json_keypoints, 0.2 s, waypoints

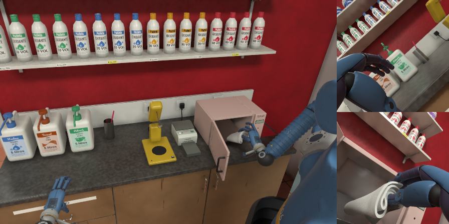R 359 -703 976, 63 -59 -51, 20 -51 84, 7, tips 20 43 146, 27 66 146, 7 64 146, -11 121 136. L 938 119 926, 42 -64 -65, -35 54 -76, 116, tips 15 27 139, 23 -111 142, 6 -111 142, -10 -112 137. Camera 176 569 1821, 42 -76 -50, -87 -49 3
{"right": {"points": [283.2, -632.3, 1036.6, 356.0, -696.1, 964.5, 361.4, -709.9, 987.1], "thumb": [19.5, 43.3, 146.0], "index": [27.2, 66.2, 145.9], "middle": [7.1, 64.3, 146.1], "ring": [-11.5, 121.0, 136.3]}, "left": {"points": [887.6, 195.8, 1003.4, 913.7, 156.0, 873.9, 961.5, 82.1, 977.8], "thumb": [15.2, 26.8, 138.8], "index": [23.0, -110.9, 142.2], "middle": [6.0, -110.9, 142.1], "ring": [-10.5, -111.6, 137.4]}}

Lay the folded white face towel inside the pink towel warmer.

{"right": {"points": [312.5, -653.4, 1023.0, 386.0, -719.1, 953.8, 389.9, -729.3, 970.6], "thumb": [21.2, 50.7, 144.7], "index": [26.4, 62.9, 145.0], "middle": [6.7, 60.1, 144.4]}, "left": {"points": [888.1, 195.9, 1003.8, 913.7, 155.9, 874.2, 961.9, 82.2, 978.1]}}
